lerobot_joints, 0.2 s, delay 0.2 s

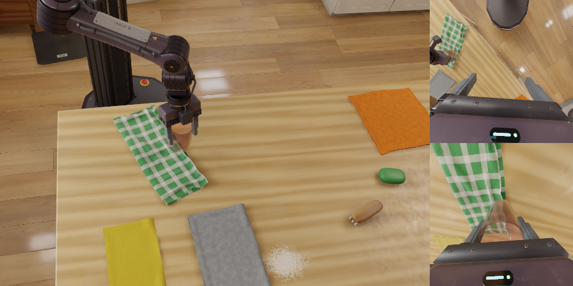R joints 90 59 -104 88 -68 -9 144, 546 -373 100, 19 -9 -98, 44 90 0, 71. L joints 142 -10 -128 65 -75 66 155, 512 -33 430, 0 0 -100, 0 100 0, 110. Torso joints 759. Camera 960 -1003 1101, -26 53 -80, 83 55 10
{"right_j1.pos": 89.6, "right_j2.pos": 58.8, "right_j3.pos": -104.3, "right_j4.pos": 87.6, "right_j5.pos": -68.1, "right_j6.pos": -9.5, "right_j7.pos": 144.3, "right_grip.pos": 64, "left_j1.pos": 142.3, "left_j2.pos": -9.9, "left_j3.pos": -127.9, "left_j4.pos": 64.6, "left_j5.pos": -75.3, "left_j6.pos": 65.6, "left_j7.pos": 154.6, "left_grip.pos": 100, "t1.pos": 758.5}

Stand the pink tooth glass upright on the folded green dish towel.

{"right_j1.pos": 88.3, "right_j2.pos": 69.8, "right_j3.pos": -106.5, "right_j4.pos": 96.1, "right_j5.pos": -64.5, "right_j6.pos": -11.8, "right_j7.pos": 141.0, "right_grip.pos": 59, "left_j1.pos": 142.1, "left_j2.pos": -9.9, "left_j3.pos": -128.0, "left_j4.pos": 64.6, "left_j5.pos": -75.2, "left_j6.pos": 65.4, "left_j7.pos": 154.6, "left_grip.pos": 100, "t1.pos": 759.4}
